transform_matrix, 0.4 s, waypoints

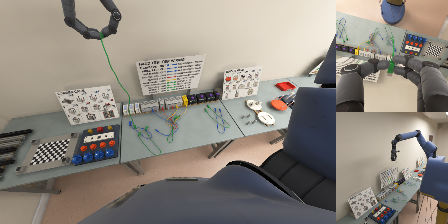R 587 107 735, 0 0 -100, -17 99 0, 7, tips 0 -17 158, 15 11 160, -15 14 160. Base. Head -12 52. Camera 130 -19 875, 60 -13 -79, -21 -98 0
matrix: -0.986 -0.168 0.000 0.587 -0.168 0.986 0.005 0.107 -0.001 0.005 -1.000 0.735; gripper: 0.007; thumb: 0.000 -0.017 0.158; index: 0.015 0.011 0.160; middle: -0.015 0.014 0.160
base: 0.000 0.000 0.000
head: -0.208 0.907

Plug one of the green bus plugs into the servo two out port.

matrix: -0.986 -0.168 0.000 0.587 -0.168 0.986 0.005 0.107 -0.001 0.004 -1.000 0.735; gripper: 0.000; thumb: 0.000 -0.011 0.156; index: 0.015 0.007 0.158; middle: -0.015 0.010 0.158
